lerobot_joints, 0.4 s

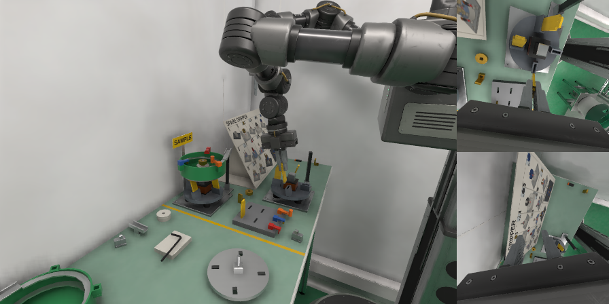R joints 125 11 -126 77 -71 40 32, 600 -169 362, 0 0 -100, -87 -50 0, 36. L joints 99 16 -114 116 -64 12 100, 387 114 142, -24 -1 -97, -97 -4 24, 5. Torso joints 834. Base. Camera 184 844 442, 47 -82 -32, -86 -50 1
{"right_j1.pos": 124.9, "right_j2.pos": 10.7, "right_j3.pos": -125.6, "right_j4.pos": 76.9, "right_j5.pos": -70.6, "right_j6.pos": 39.6, "right_j7.pos": 32.2, "right_grip.pos": 33, "left_j1.pos": 98.8, "left_j2.pos": 15.5, "left_j3.pos": -114.0, "left_j4.pos": 115.7, "left_j5.pos": -64.5, "left_j6.pos": 12.1, "left_j7.pos": 100.5, "left_grip.pos": 4, "t1.pos": 834.2, "forward.pos": 0.0, "left.pos": 0.0, "turn_left.pos": 0.0}

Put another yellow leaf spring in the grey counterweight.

{"right_j1.pos": 124.9, "right_j2.pos": 10.7, "right_j3.pos": -125.6, "right_j4.pos": 76.9, "right_j5.pos": -70.6, "right_j6.pos": 39.6, "right_j7.pos": 32.2, "right_grip.pos": 33, "left_j1.pos": 97.1, "left_j2.pos": 13.2, "left_j3.pos": -114.0, "left_j4.pos": 113.4, "left_j5.pos": -63.9, "left_j6.pos": 12.4, "left_j7.pos": 100.7, "left_grip.pos": 0, "t1.pos": 833.5, "forward.pos": 0.0, "left.pos": 0.0, "turn_left.pos": 0.0}
